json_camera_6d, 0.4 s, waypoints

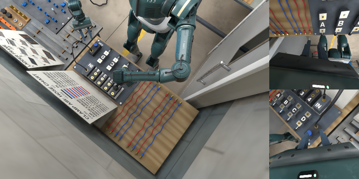R -312 -344 1154, 18 72 67, -96 29 -6, 37. L -7 -76 1065, 35 -6 94, -55 -82 15, 24. Base. Camera 1208, 0 -19 -98
{"right": {"position": [-0.312, -0.344, 1.154], "rotation": [0.235, 0.633, -0.738, -0.956, 0.288, -0.058], "gripper": 0.037}, "left": {"position": [-0.007, -0.076, 1.065], "rotation": [-0.762, 0.563, 0.320, -0.545, -0.825, 0.151], "gripper": 0.024}, "base": [0.000, 0.000, 0.000]}

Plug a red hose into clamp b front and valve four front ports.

{"right": {"position": [-0.311, -0.355, 1.136], "rotation": [0.231, 0.624, -0.747, -0.956, 0.288, -0.055], "gripper": 0.037}, "left": {"position": [0.054, -0.079, 1.136], "rotation": [-0.506, 0.631, 0.587, -0.718, -0.686, 0.118], "gripper": 0.024}, "base": [0.000, 0.000, 0.000]}
